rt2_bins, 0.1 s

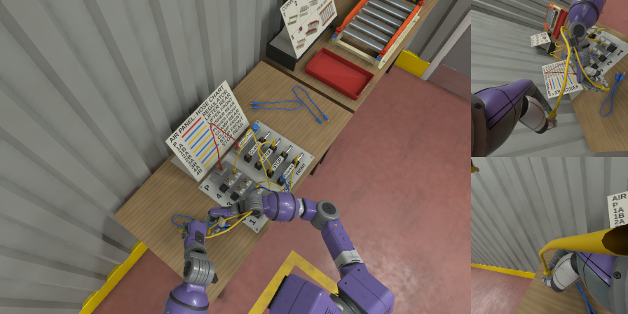R 586 59 1036, -22 75 -63, 96 28 0, 2, tips 15 34 124, 16 58 125, 7 45 62, -10 43 56. L 580 138 1260, 59 31 -75, -48 88 0, 2, tips 16 -35 124, 16 -59 125, 7 -46 63, -10 -44 56. Base. Camera 265 149 2370, 34 -26 -90, -63 -77 -2

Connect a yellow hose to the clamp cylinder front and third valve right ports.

0 127 125 134 127 128 134 255 128 128 128 128 128 128 128 128 128 128 128 128 126 130 126 121 141 129 255 128 128 128 128 128 128 128 128 128 128 128 128 128 128 128
